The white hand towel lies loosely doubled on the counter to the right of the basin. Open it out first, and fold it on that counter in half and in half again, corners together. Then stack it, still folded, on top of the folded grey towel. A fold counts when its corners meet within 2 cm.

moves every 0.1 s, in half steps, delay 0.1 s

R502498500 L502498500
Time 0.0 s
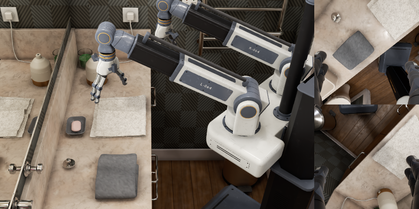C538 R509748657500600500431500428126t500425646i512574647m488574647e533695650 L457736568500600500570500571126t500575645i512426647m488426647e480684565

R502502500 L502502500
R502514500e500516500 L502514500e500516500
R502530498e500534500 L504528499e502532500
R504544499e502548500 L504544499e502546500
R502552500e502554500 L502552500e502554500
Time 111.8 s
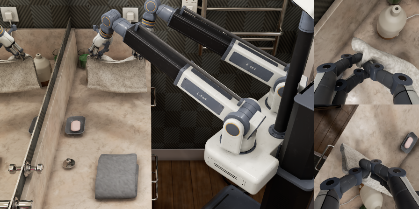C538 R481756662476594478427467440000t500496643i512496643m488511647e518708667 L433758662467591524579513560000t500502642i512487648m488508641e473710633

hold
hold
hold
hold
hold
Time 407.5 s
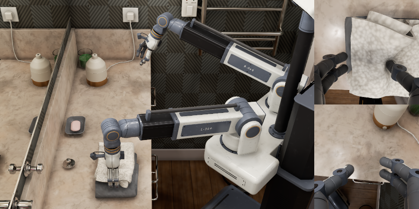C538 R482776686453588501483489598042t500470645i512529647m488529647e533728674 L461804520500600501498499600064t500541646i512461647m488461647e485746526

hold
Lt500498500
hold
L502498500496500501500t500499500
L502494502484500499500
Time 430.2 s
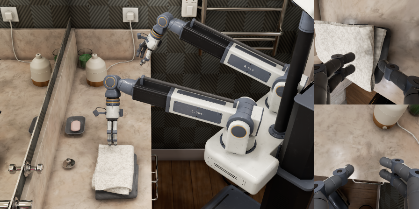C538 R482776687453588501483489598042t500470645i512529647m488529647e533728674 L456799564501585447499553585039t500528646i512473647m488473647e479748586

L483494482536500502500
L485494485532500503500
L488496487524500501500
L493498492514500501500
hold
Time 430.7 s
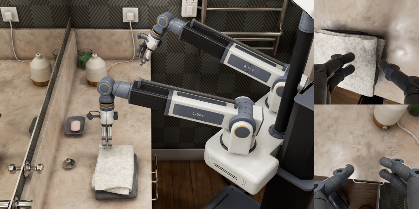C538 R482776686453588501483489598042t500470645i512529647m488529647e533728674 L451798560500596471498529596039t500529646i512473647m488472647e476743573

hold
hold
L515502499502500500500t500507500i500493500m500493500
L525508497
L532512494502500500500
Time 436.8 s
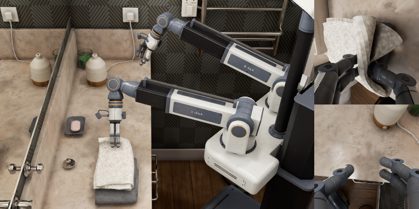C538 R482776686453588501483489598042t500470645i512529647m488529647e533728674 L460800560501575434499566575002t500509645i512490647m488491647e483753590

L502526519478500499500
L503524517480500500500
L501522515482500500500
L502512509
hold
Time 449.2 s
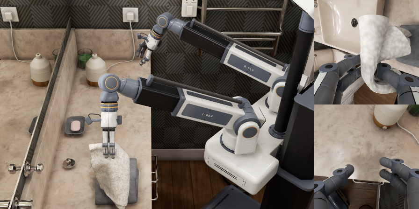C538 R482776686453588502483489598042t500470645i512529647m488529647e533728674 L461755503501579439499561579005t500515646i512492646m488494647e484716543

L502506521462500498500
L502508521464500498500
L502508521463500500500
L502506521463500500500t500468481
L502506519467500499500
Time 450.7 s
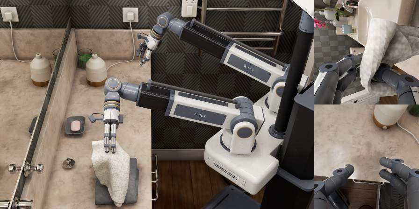C538 R482776686453588501483489598042t500470645i512529647m488529647e533728674 L461758510501544410499590544004t500514645i512492646m488493647e484736562

hold
hold
hold
hold
hold
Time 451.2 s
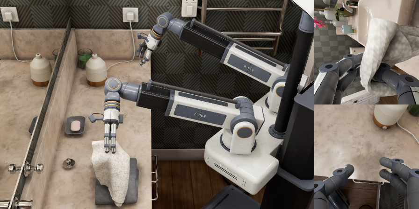C538 R482776686453588501483489598042t500470645i512529647m488529647e533728674 L461758510501544410499590544004t500514645i512492646m488493647e484736562

hold
L502496500
R502490500e500492500 L502488500e500492502
R502474500e500478500 L502474500e500476502
R504458499e500460500 L504458501e502462500
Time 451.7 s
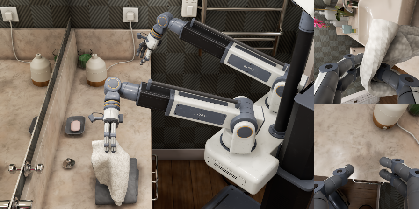C538 R482774687453588501483489598042t500470645i512529647m488529647e533726674 L461756510501544410499590544004t500514645i512492646m488493647e484734562

R504446499e500450500 L504448501e502452500
R502444498e500448500 L502444500e500448502
R502450500e498452502 L502448498e500452500
R502462500e500462500 L502460498e502462500
R502478500 L502478498
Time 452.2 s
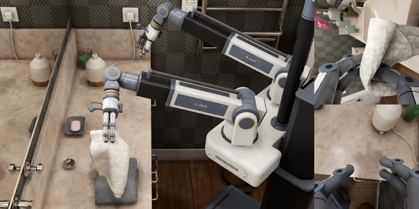C538 R482761686453588501483489598042t500470645i512529647m488529647e533714674 L461744510501544410499590544004t500514645i512492646m488493647e484722562

L502492500
hold
hold
hold
hold
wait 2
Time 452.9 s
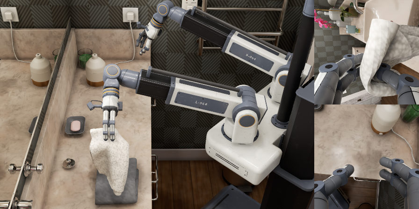C538 R482761686453588501483489598042t500470645i512529647m488529647e533713674 L461743510501544410499590544004t500514645i512492646m488493647e484721562

hold
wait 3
L504498491512500501500
L504500482524500501500
L503500474535500501500
L503502474536500502500
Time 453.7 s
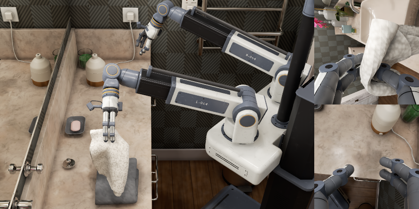C538 R482761686453588501483489598042t500470645i512529647m488529647e533713674 L461744508501554416499584554004t500514645i512492646m488493647e484716556

L504502472536500502500
L503502474536500502500
L504502472538500502500
L504502472538500502500
L504502472538500502500
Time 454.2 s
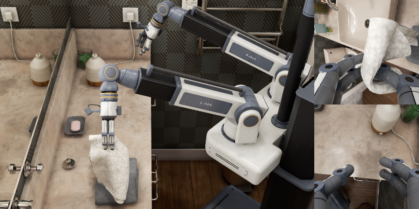C538 R482761686453588501483489598042t500470645i512529647m488529647e533713674 L461746501501579438499562578004t500515645i512492646m488494647e484705540

L503504474536500502500
L503506474536500502500
L503508474538500502500
L503510474538500502500
L505512475538500502500
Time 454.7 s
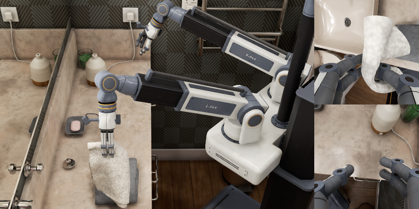C538 R482761686453588501483489598042t500470645i512529647m488529647e533713674 L461749495500594467498533594004t500515646i512493645m488495646e483700520

L503512474536500502500
L503512474536500502500
L503514474538500502500
L503514474538500502500
L503512476533500501500
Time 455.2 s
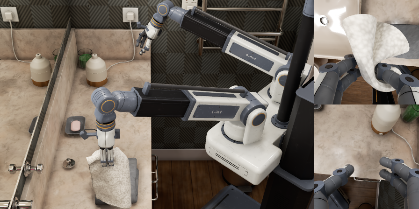C538 R482761686453588501483489598042t500470645i512529647m488529647e533713674 L461753490500600500498500600004t500515646i512494645m488495646e482700498

L504508482526500501500
L504504491516500501500
R504498501 Lm500524487
hold
hold
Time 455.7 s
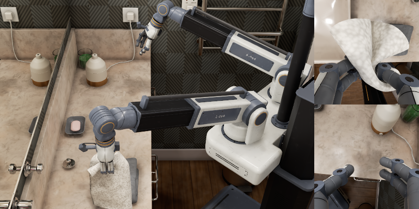C538 R482761686453588501483489598042t500470645i512529647m488529647e533713674 L461755487499599516498484599004t500515646i512494644m488496646e482702489

hold
hold
hold
hold
hold
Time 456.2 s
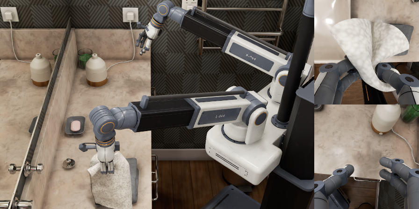C538 R482761686453588501483489598042t500470645i512529647m488529647e533713674 L461755487499599515498485599004t500515646i512494644m488496646e482702489

hold
hold
hold
L502514511
L502532521498500500500
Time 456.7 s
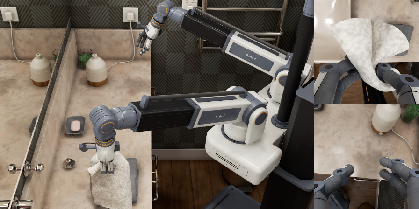C538 R482761686453588501483489598042t500470645i512529647m488529647e533713674 L461755487499599515498485599004t500515646i512494644m488496646e482703490

L502542531496500499500
L502540539494500501500
L500530547492500500500
L501520555488500499500
L500512559485500501500
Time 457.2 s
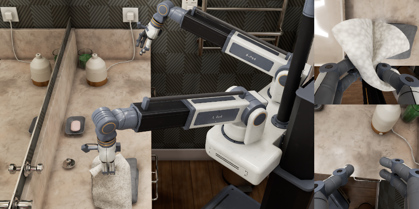C538 R482761686453588502483489598042t500470645i512529647m488529647e533713674 L461765496500600510498490599004t500515646i512494644m488496646e483711503

L502508560484500501500
L502506560484500501500
L500506559482500500500
L500508559480500500500
L500512559478500499500
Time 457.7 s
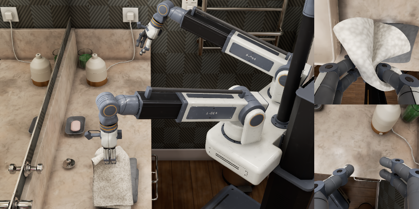C538 R482761686453588502483489598042t500470645i512529647m488529647e533713674 L461768510499600496498504600004t500515646i512494645m488495646e484713519

L500516559476500499500
L502520560476500499500
L500522557474500499500
L501526555471502500500
L501528553471502500500m500525486
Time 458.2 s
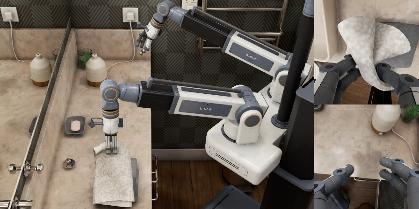C538 R482761686453588502483489598042t500470645i512529647m488529647e533713674 L461774526500596472498528596004t500515646i512493645m488495647e485722547

L501534551469500500500
L500538547467500499500
L499540545467500499500
L500542541469500500500
L502542539469500500500
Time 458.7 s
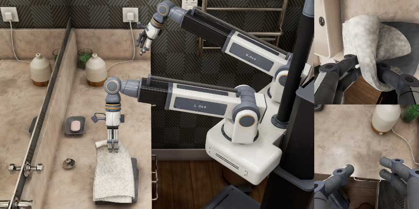C538 R482761686453588502483489598042t500470645i512529647m488529647e533713674 L460784537500584446499554584004t500514645i512493646m488494647e485736569

L503540533471500500500
L502536529476500499500
L501534525478500499500
L501534523478500499500
L502534521478500499500
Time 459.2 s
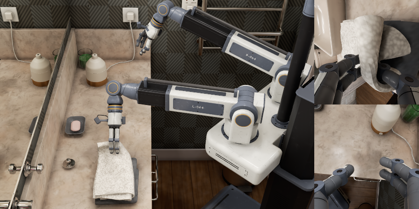C538 R482761686453588501483489598042t500470645i512529647m488529647e533713674 L460793544501571429499571571004t500514645i512492646m488494647e484748581

L502534521478500499500m500526485
L500532520480500500500
L500528518482500500500
L502516511
L504504503496500499500
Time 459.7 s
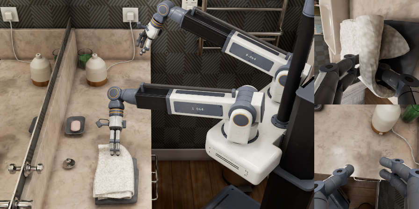C538 R482761686453588501483489598042t500470645i512529647m488529647e533713674 L460803550501555416499584555004t500513645i512492646m488494647e483764592

hold
hold
hold
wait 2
L501502504494500501500t500470482m500526485
L502508509490500500500t500477488i500516492m500518490
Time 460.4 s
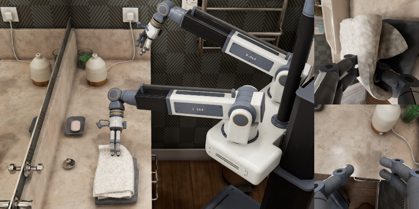C538 R482761686453588501483489598042t500470645i512529647m488529647e533713674 L460803550501553415499585553004t500513645i512492646m488494647e483765592

L502506509t500492496i500502497m500502496
Lt500504501i500492500m500491499
L502494500t500506501i500491500m500490499
L502494498502500500500t500506501i500493500m500491499
Lt500505501i500495500m500494500
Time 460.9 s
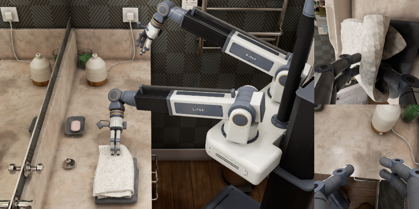C538 R482761686453588501483489598042t500470645i512529647m488529647e533713674 L460804551501551414500586551018t500518645i512483646m488483646e482767594

L502496498t500501500i500498500m500498500
Li500501500m500501500
Lt500496499
Lt500492497i500506498m500505498
Lt500488495i500509497m500508497
L500496498t500491497i500507498m500507498
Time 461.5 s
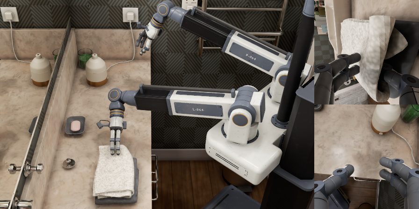C538 R482761686453588501483489598042t500470645i512529647m488529647e533713674 L460804551501551414500586551012t500513643i512485645m488484645e482767594

Lt500496499i500504499m500504499
Lt500499500i500502500m500501500
Lt500500501i500501500
L504496503t500501500m500500501
L503496517t500506501i500496500m500495501
L502498531t500516501i500486501m500486501
L500498539t500521502i500480501m500481501
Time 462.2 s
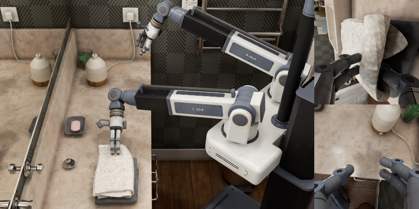C538 R482761686453588501483489598042t500470645i512529647m488529647e533713674 L460803553501551414500586551017t500516644i512483646m488482646e482767596

L500496541t500518501
L497492542504500501500t500513500m500490500
L493486543508500502500t500505500
L484470537518500502500
L475454530527498500500i500499500
